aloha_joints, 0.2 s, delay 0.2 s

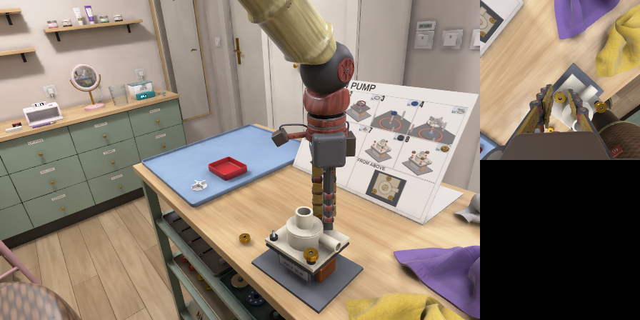R joints 7 22 29 86 0 42 38, 628 -76 101, 1 0 -100, -71 -70 -1, 32. Torso joints 255. Camera 209 -385 466, 54 73 -42, 77 -63 -11
[0.128, 0.376, 0.502, 1.509, 0.001, 0.739, 0.661, 0.24, 0.255]

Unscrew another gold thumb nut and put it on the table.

[0.119, 0.381, 0.502, 1.501, 0.003, 0.745, 0.025, 0.14, 0.255]
